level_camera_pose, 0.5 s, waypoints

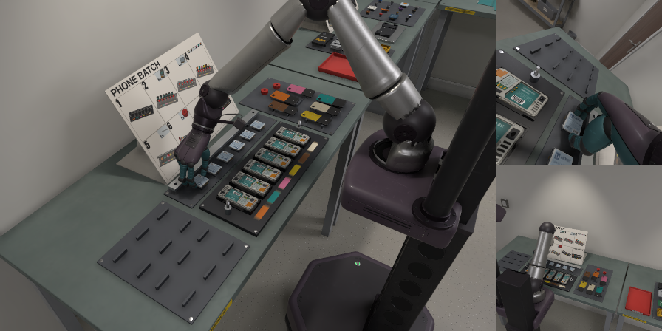R -138 720 752, 0 100 0, -56 0 -83, 33, tips 15 23 124, 23 71 125, 7 71 125, -10 40 59, -21 39 54. Camera 737, 0 67 75, 100 0 0
R466680438500600500444500417033t500500500i500500500m500500500r500500500l500500500

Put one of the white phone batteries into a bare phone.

R473674434494600504445500416018t501511498i499494499m500495499r499502498l500501498
